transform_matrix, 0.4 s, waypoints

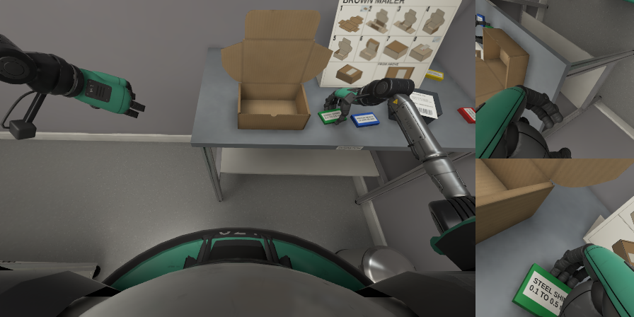R 571 -356 15, 1 0 -100, 97 26 1, 56, tips 15 10 125, 21 80 125, 4 80 125, -13 79 122, -27 78 109. L 445 307 174, 60 33 -73, 1 91 42, 34, tips 15 -22 124, 24 -71 125, 6 -72 125, -10 -40 66, -22 -40 59. Base. Head 0 57. Camera 91 0 514, 50 0 -87, 0 -100 0
right matrix: -0.255 0.967 0.008 0.571 0.967 0.255 -0.002 -0.356 -0.004 0.007 -1.000 0.015; gripper: 0.056; thumb: 0.015 0.010 0.125; index: 0.021 0.080 0.125; middle: 0.004 0.080 0.125; ring: -0.013 0.079 0.122; little: -0.027 0.078 0.109
left matrix: -0.799 0.008 0.602 0.445 0.256 0.910 0.328 0.307 -0.545 0.415 -0.728 0.174; gripper: 0.034; thumb: 0.015 -0.022 0.124; index: 0.024 -0.071 0.125; middle: 0.006 -0.072 0.125; ring: -0.010 -0.040 0.066; little: -0.022 -0.040 0.059
base: 0.000 0.000 0.000
head: 0.001 0.999

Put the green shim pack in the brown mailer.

right matrix: -0.255 0.967 0.008 0.570 0.967 0.255 -0.002 -0.356 -0.004 0.008 -1.000 0.012; gripper: 0.038; thumb: 0.015 0.026 0.123; index: 0.021 0.071 0.124; middle: 0.004 0.074 0.124; little: -0.027 0.075 0.109
left matrix: -0.799 0.008 0.602 0.445 0.256 0.910 0.328 0.307 -0.545 0.416 -0.728 0.174; middle: 0.006 -0.072 0.126; little: -0.021 -0.040 0.059
